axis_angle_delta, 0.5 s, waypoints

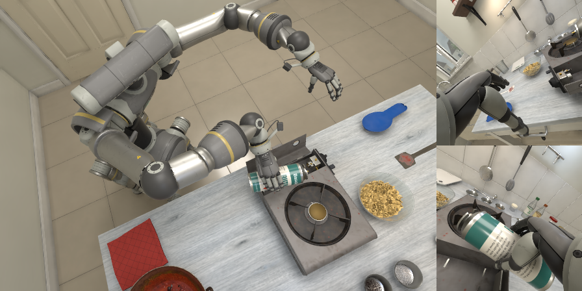R 789 -110 168, 28 -2 -96, 51 -84 17, 59, tips 13 5 105, 18 77 105, 3 77 105, -11 77 102, -23 76 91. L 863 232 202, 27 -20 -94, -87 37 -33, 81, tips 13 11 103, 18 -88 105, 3 -89 106, -11 -90 102, -24 -88 86. Camera 794 -409 957, -26 39 -88, 93 35 -11

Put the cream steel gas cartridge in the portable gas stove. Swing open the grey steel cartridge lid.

right position: 1.5 5.6 -2.7; rotation: -0.33 -0.02 0.95 16.2; gripper: 4.4; thumb: 0.0 4.2 -1.1; index: 0.0 -2.4 -0.2; middle: 0.0 -1.4 -0.2; ring: 0.0 -0.6 0.0; little: 0.1 -0.2 0.1
left position: 0.0 0.0 0.0; rotation: 0.11 0.13 -0.99 0.6; thumb: 0.0 0.0 0.0; index: 0.0 0.0 0.0; middle: 0.0 0.1 0.0; ring: 0.0 0.0 0.0
